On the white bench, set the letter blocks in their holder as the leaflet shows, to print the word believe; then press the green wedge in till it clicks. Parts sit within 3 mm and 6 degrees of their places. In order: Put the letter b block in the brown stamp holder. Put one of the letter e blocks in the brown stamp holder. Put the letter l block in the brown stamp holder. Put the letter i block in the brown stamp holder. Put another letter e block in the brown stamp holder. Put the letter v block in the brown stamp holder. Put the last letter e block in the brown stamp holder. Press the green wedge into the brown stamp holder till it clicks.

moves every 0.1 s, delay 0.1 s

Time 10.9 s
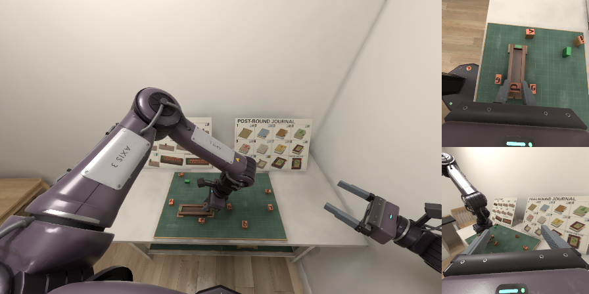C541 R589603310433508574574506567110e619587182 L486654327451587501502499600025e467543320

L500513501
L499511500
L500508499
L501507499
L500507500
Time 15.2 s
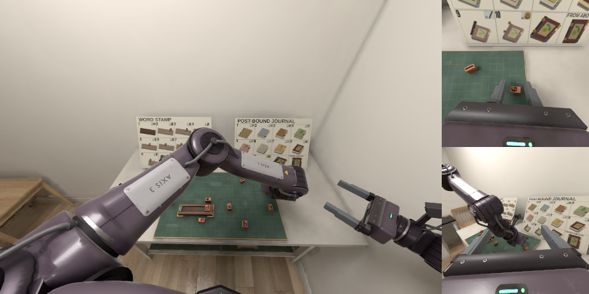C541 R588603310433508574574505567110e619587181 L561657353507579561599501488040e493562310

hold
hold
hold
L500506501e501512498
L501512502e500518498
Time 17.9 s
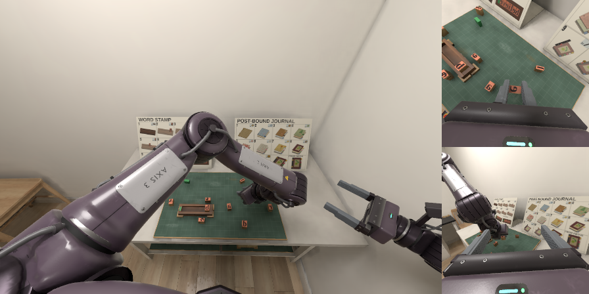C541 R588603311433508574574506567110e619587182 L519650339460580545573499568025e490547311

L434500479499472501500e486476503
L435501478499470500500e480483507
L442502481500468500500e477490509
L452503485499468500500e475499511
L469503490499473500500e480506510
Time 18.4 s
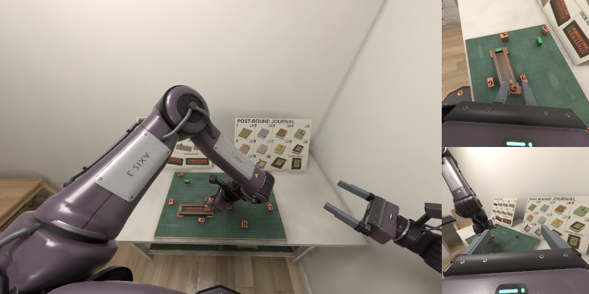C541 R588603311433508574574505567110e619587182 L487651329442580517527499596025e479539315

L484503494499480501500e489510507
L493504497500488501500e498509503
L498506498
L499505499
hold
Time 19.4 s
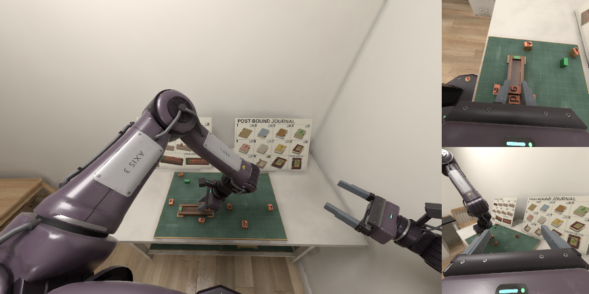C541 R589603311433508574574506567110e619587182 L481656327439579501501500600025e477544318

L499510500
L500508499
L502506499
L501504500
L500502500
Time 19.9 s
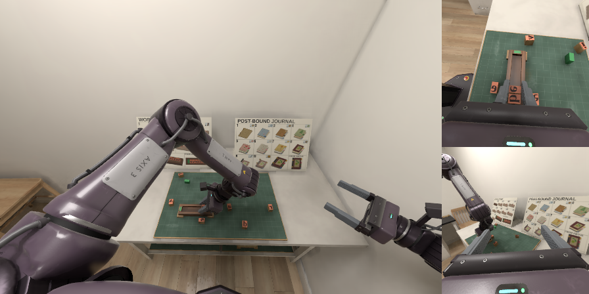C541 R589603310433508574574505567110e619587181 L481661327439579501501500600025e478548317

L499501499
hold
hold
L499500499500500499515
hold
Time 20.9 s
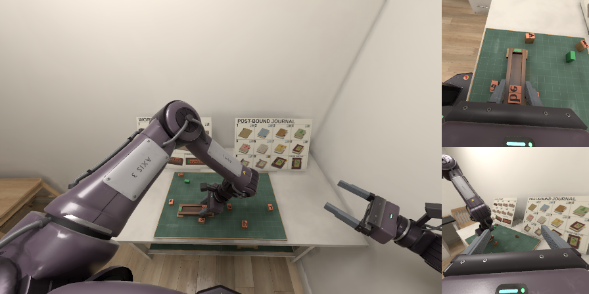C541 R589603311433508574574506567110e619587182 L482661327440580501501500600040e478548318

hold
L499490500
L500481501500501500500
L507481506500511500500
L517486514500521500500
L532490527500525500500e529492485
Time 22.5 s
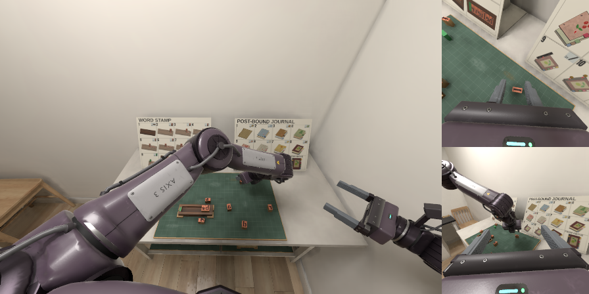C541 R588604310433508574574505567110e619587181 L529656368470580552587501550040e493559310

L499506501e496510503
L499503499e500508500
hold
hold
hold
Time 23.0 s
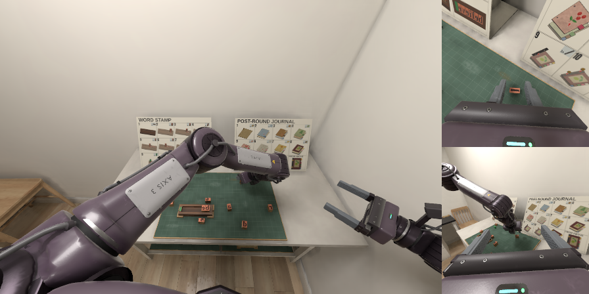C541 R588603310433508574574506567110e619587181 L530658369472580553588500547040e492561311

hold
hold
L499506500
L499512500e501518498
L499513500e500520498
L497511500500500500460e500515498
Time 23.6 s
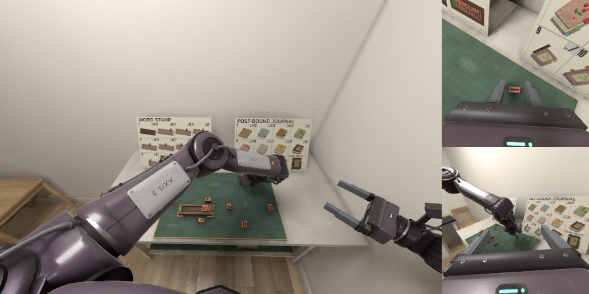C541 R588603310433508574574506567110e619587181 L530661369472580553588500547040e492565311

L498507499e500511498
L498504499e501509498
L499501499
hold
hold
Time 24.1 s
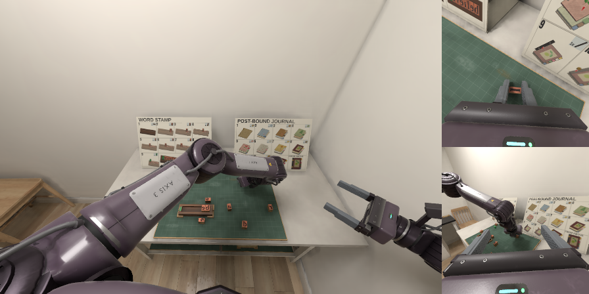C541 R588603310433508574574506567110e619587181 L530664369472580553588500547025e492568310

hold
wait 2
L498485499
L496471498501498500500
L488471491500488500500
L477480482500478500500
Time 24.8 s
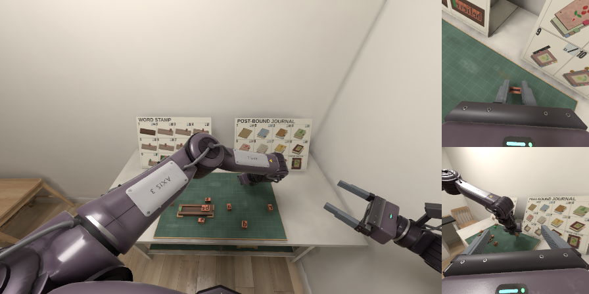C541 R588603310433508574574506567110e619587181 L529656368470580553587500550025e490563312

Re501500502 L464486471500474500500e499483501
Re501500501 L451490461499474500500e493467505
L442492457499475500500e486466507
L440495456499476501500e481471507
L442498456499477501500e482475505
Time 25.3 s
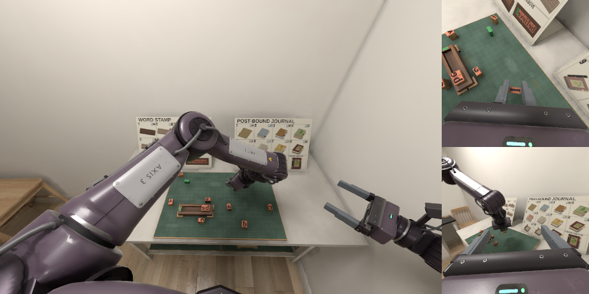C541 R588603310433508574574506567110e619587181 L506650350451580534556499583025e483548315

L444500456499477500500e485474502
L447502459499476500500e484480502
L453503463499475500500e483487503
L466504473499476501500e486497504
L481504485500481500500e490505505
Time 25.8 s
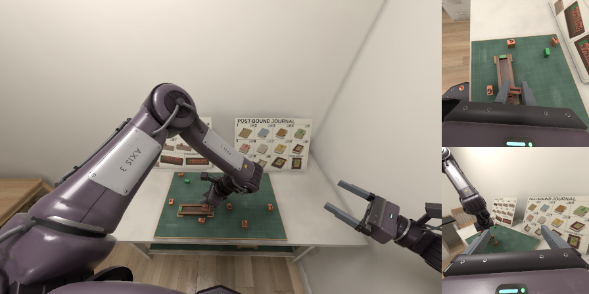C541 R589603311433508574574506567110e619587182 L480651329441580510515499599025e473538317

L492507494500489500500e495508504
L497507498
L499505499
hold
hold
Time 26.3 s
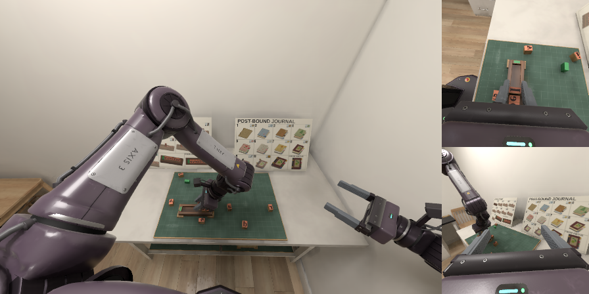C541 R589603310433508574574506567110e619587181 L477654327440580501501500600025e472541318

hold
L499506500
L499511501500499500500
L499513500
L500511500
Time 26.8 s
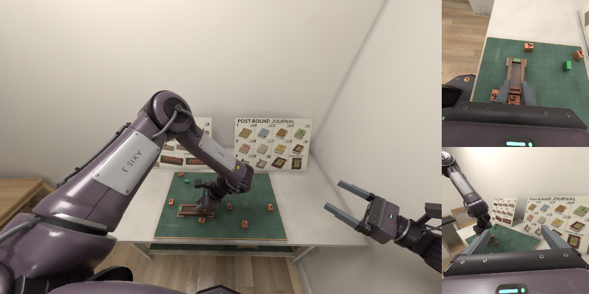C541 R589603310433508574574506567110e619587181 L477658327440580500500500600025e473544319

L500508499
L501505499
L500504499
L500503499
hold
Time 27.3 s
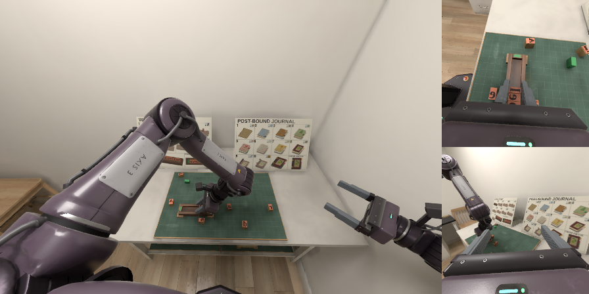C541 R589603310433508574574506567110e619587181 L478661327440580501500500600025e475547319

hold
hold
L499500500500500500515
hold
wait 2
L498499499
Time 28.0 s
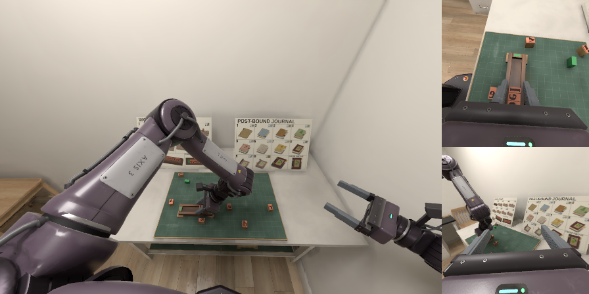C541 R589603311433508574574506567110e619587182 L478661327439580501500500600040e475548319

hold
hold
hold
L499490499
L498481500500502499500
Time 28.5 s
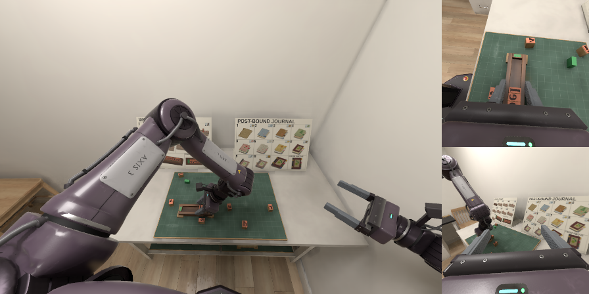C541 R589603310433508574574506567110e619587181 L477660327439580501500500600040e474546318

L495482507500511499500
L489487516500522500500e498480496
L479491533500529500500e489480498
L471493548500531499500e467489505
L466497555500529499500e449499509
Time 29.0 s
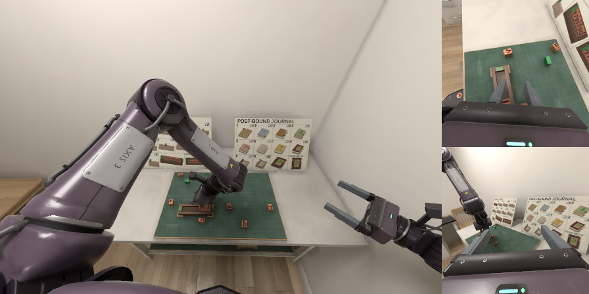C541 R588603311433508574574506567110e619587182 L469653342446580524540500592040e465537319

L465500556500527500500e442506508
L466502556500527500500e437509503
L467503554500528499500e435510497
L470504549500529499500e435512491
L474504542501529500500e439513486
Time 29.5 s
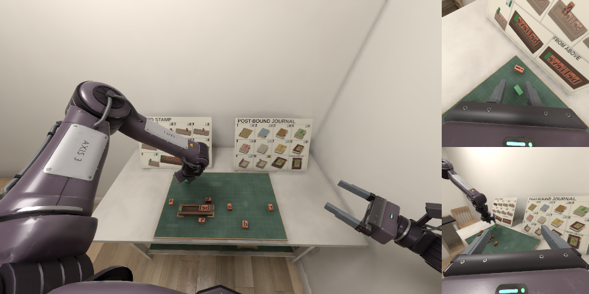C541 R589603310433508574574505567110e620587181 L452654371465581547581500559040e432541318

L482504527501525500500e450512484
L491503513501519499500e465508486
L497504505501510499500e481508492
L499505501e494510499
L500504500500501500500e499507501
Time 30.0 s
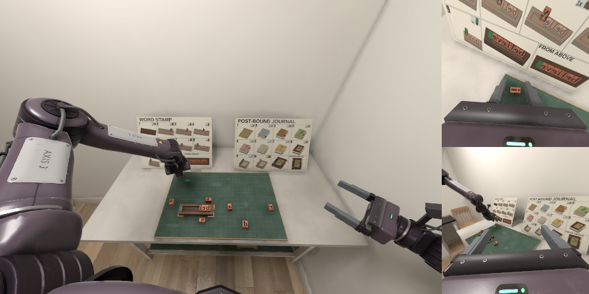C541 R589603310433508574574505567110e620587182 L448657379480581555594500534040e416546313

L500502499
hold
hold
L500505499500499499500e500507501
L501511500e499516502
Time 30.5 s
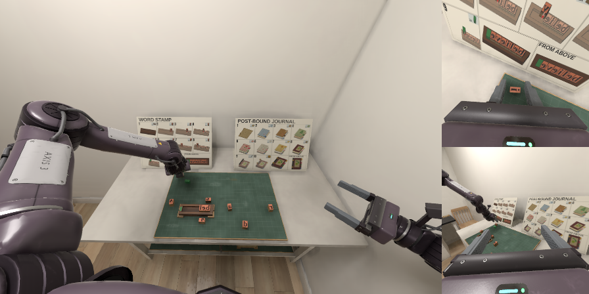C541 R589603310433508574574505567110e620587182 L448658379481581555594500534040e415547313

L500513500e500517503
L499511500500500500460e501512502
L499507499e499510501
L499504499e499508501
Le499505500
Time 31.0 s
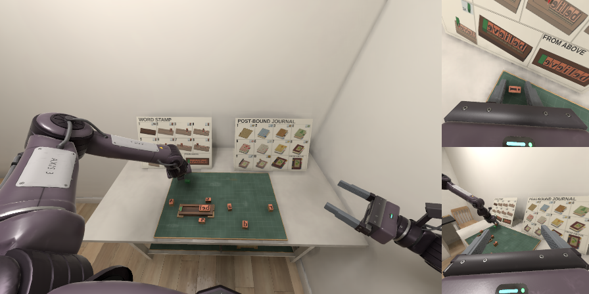C541 R589603310433508574574505567110e620587181 L448664379480581555594500534028e414554313

L500500499
hold
hold
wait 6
L500485499e493499496
L501472498500498500500e486501491
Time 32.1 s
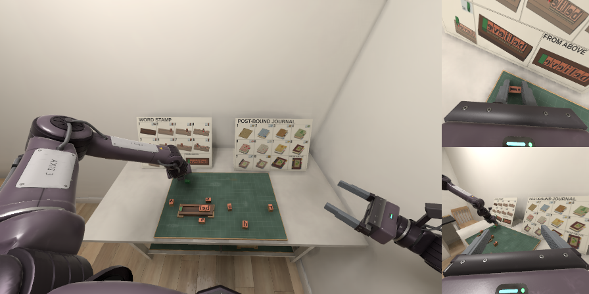C541 R589603310433508574574506567110e620587181 L448662379480581555594500534025e412554312

L503473492500489500500e497506499
L507482482500479500500e519505513
L517487468500473500500e536503520
L524488455500470501500e551497524
L528492445499470501500e561488523
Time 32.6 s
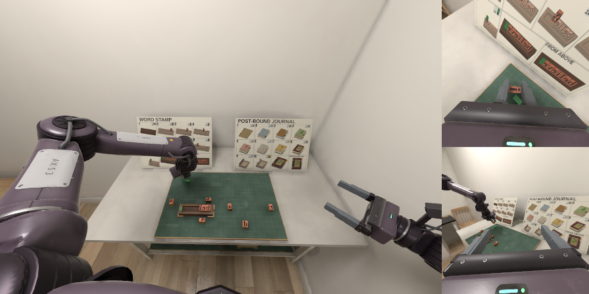C541 R589603311433508574574505567110e620587181 L455652366463582544575499566025e422554317

L529494442499472501500e571475518
L527496441500472501500e573470510
L525498441500471501500e566480503
L523501446499470501500e554492499
L521504453499470500500e543498497
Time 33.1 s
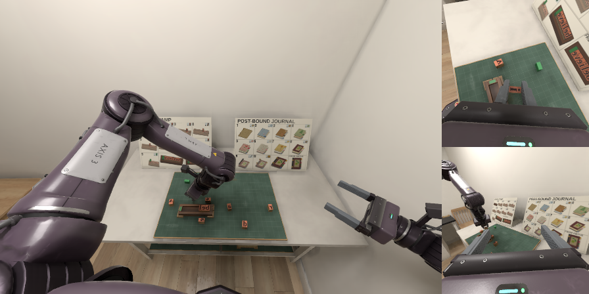C541 R589603310433508574574506567110e619587182 L470650336445581519531499595025e455544322

L514505469500474500500e530498496
L506505484500480500500e518499497
L502505494499488500500e511499498
L500506498e510499498
L499505499e506500499
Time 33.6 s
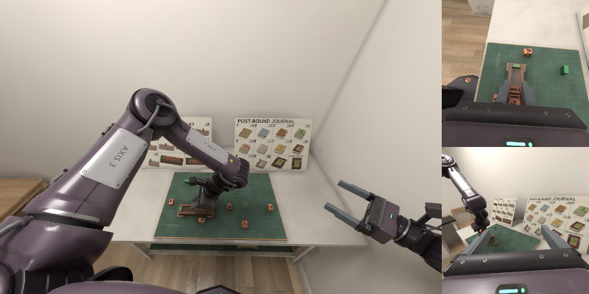C541 R589603310433508574574505567110e619587181 L474653327441581500501500600025e465543320

Le502501500
L499500499
hold
hold
L499505500
L499511501
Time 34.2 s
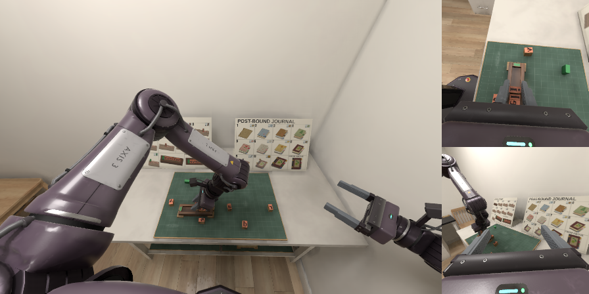C541 R589603310433508574574506567110e619587182 L474655327441581501501500600025e466544320

L499513501501499499500
L499512500
L499509500500500500500
L500506499
L501504499
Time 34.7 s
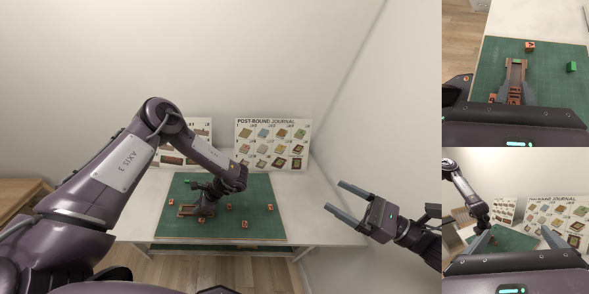C541 R589603310433508574574506567110e619587181 L474660327442581500501500600025e467548321

L500502499
L499501499
hold
hold
L499500499500500500515
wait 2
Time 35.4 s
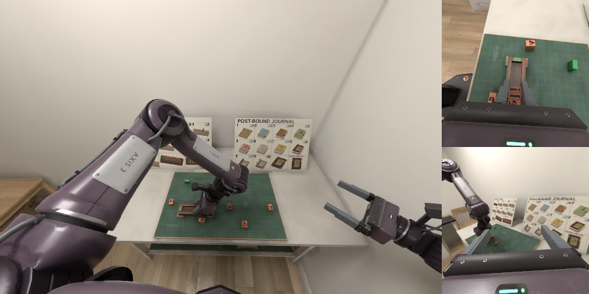C541 R589603310433508574574506567110e619587182 L475661327441581501501500600025e468549321

hold
hold
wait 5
L498500500
hold
hold
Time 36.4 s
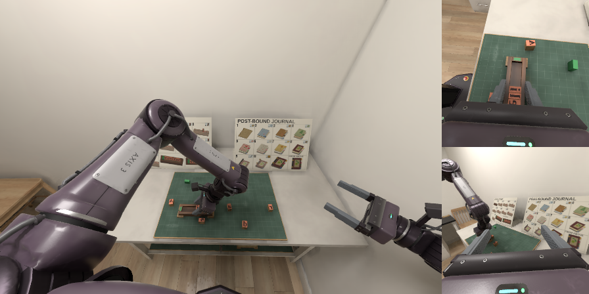C541 R589603310433508574574506567110e619587181 L475661327441581501501500600040e468549321

hold
L499490499
L499481499500502499500
L499482501500510499500e500482497
L500488502500519500500
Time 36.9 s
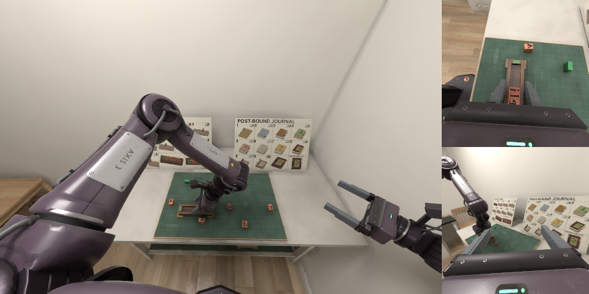C541 R589603310433508574574505567110e619587181 L475656328442582504507500600040e466544320

L504492505500527500500
L508494508500531499500
L511495511500532499500
L513497513500533499500
L513500514500533499500
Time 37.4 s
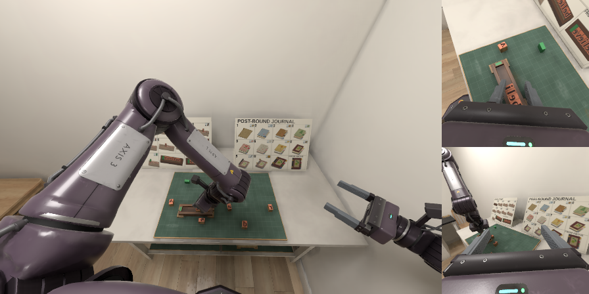C541 R589603311433508574574506567110e619587182 L480653333455582535560500580040e469537318

L513502514499533499500e491498501
L513503513499533499500e473509508
L512504512499533499500e462515510
L508505510500531499500e455517509
L506504507500528499500e452518506
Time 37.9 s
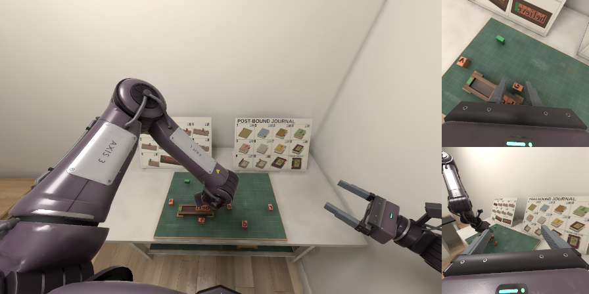C541 R589603311433508574574506567110e619587181 L487655340483583553595500530040e454540321

L503503503500522500500e457515502
L501503501500516500500e466511499
L500505500500509500500e478511499
L499506500e490510500
L499504499500501499500e495506500
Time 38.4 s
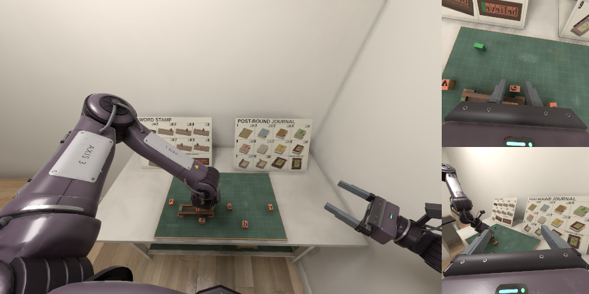C541 R589603310433508574574506567110e620587182 L488657341497583555600500505040e439547321

hold
L499499499500500500500
hold
hold
L499507501e497510501
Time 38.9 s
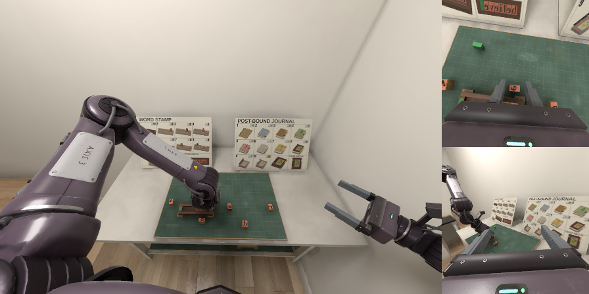C541 R589603311433508574574506567110e620587182 L488657341498583555600500504040e438547321

L499513501499499500500e494520502
L499514500e495519501
L499511500500499500460e497516500
L499507499e496513500
Re500503502 L499504499e495509499
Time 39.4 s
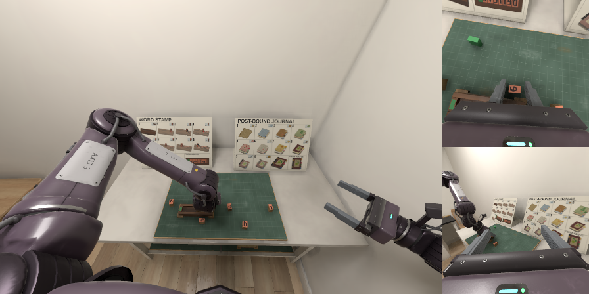C541 R589604310433508574574506567110e620587181 L488664342496584555600501506040e436556321

hold
hold
hold
hold
hold
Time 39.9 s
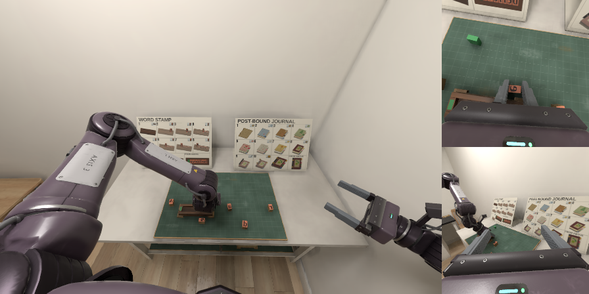C541 R589603310433508574574506567110e619588182 L488664342496584555600500506025e435557321

hold
L499485499e489502497
L499472499500498499500e486496496
L496474498500489499500e507491503
L494482496500477500500e533490507
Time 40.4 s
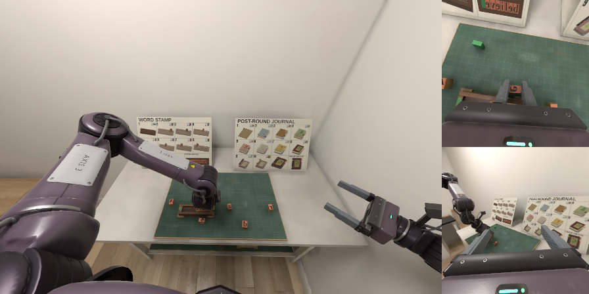C541 R589603310433508574574505567110e620588182 L488656341494584554599499513025e434555321

L490487492500468501500e550483507
L485488487500462501500e553472502
L479490484500460501500e547470497
L475493481500460501500e537473494
L474497480500459500500e528477493
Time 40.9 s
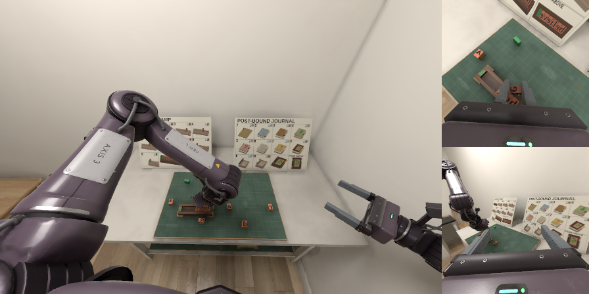C541 R589603311433508574574506567110e619587182 L479650334461584538569500572025e456542321

L476500481500460500500e519484494
L481502485500462500500e512491496
L486503489500466500500e503500500
L492503493500473500500e498506502
L495504496499480500500
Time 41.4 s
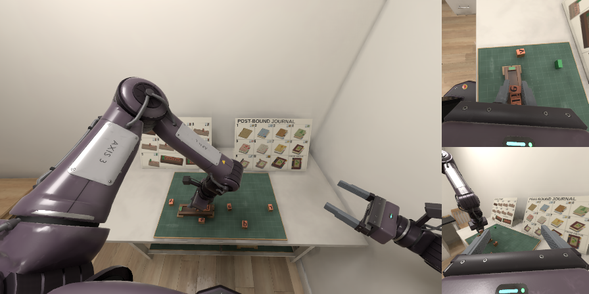C541 R589603311433508574574506567110e619587182 L471652327446584506511499599025e460538320

L497506498500489500500
L499506499
L499504499
hold
hold
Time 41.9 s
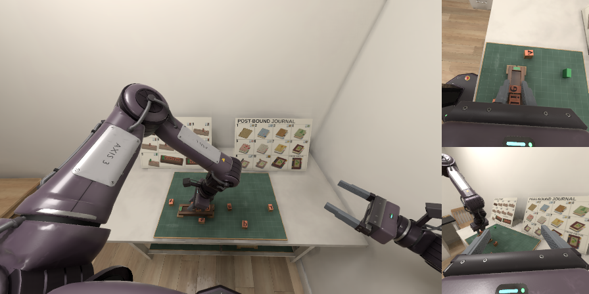C541 R589603310433508574574506567110e619587181 L471654327445584501501499600025e460541321

L499506501
L499512502
L499513501
L500511500
L501508499
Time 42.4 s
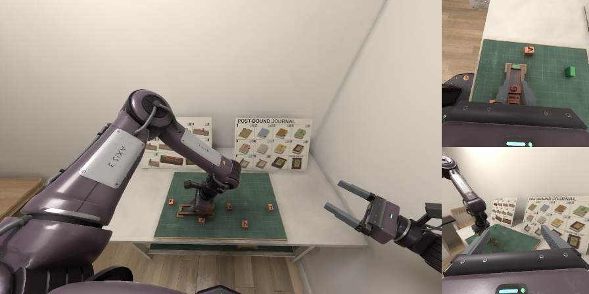C541 R589603310433508574574506567110e619587181 L471659327445584501501500600025e462545321

L501506499
L500505500
hold
hold
L499500500500501500515
hold
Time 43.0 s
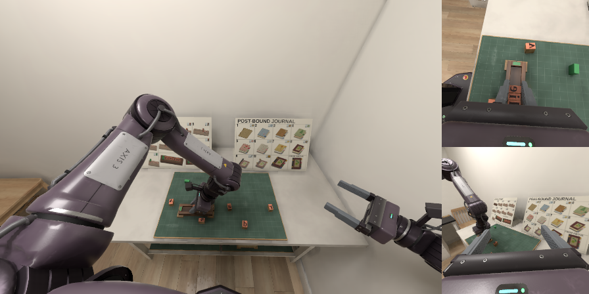C541 R589603311433508574574506567110e619587182 L471661328445584501501500600025e463546321

hold
hold
hold
hold
hold
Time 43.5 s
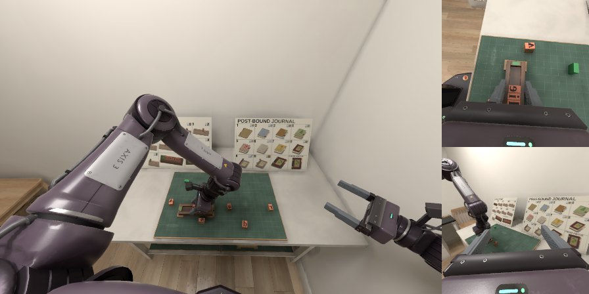C541 R589603310433508574574506567110e619587182 L471661328445584501502500600040e463547321

hold
L499490499
L496481500500499499500
L483479504500496499500
L467483509500494500500
L455492514500494500500e467489499
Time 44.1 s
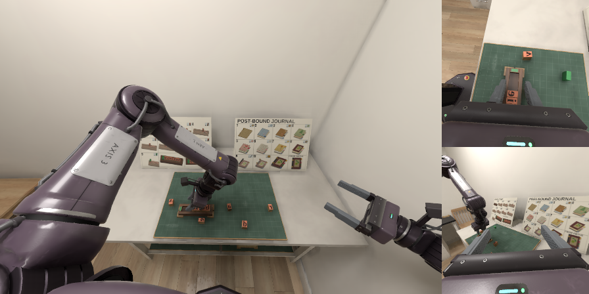C541 R589603311433508574574506567110e619587182 L464653330446584499497500600040e454540321

L450501515500494499500e467494498
L458507513500494499500e473503499
L470509509500495500500e479509500
L484508504500497500500
L495507500
